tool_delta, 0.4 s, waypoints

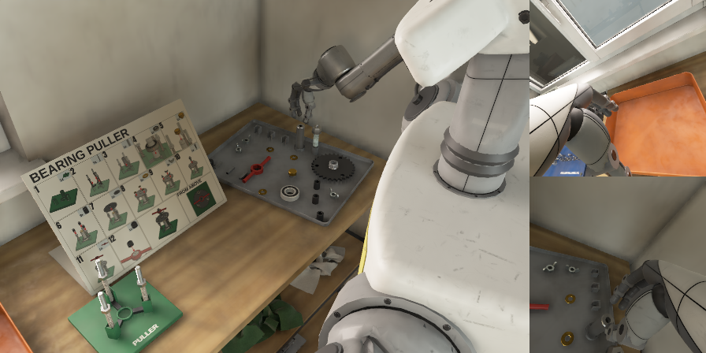R 110 726 1181, -5 100 -4, -47 1 88, 30, tips 15 27 134, 26 74 135, 6 74 135, -11 44 71. L -446 512 246, 0 100 -1, 95 0 -32, 104, tips 9 10 133, 25 -112 135, 6 -113 135, -11 -113 131. Base. Camera 854, 0 63 78, 100 0 0

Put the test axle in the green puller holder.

R495502501499499503499t500499500i500499500r500500499 L500500500 B500500500
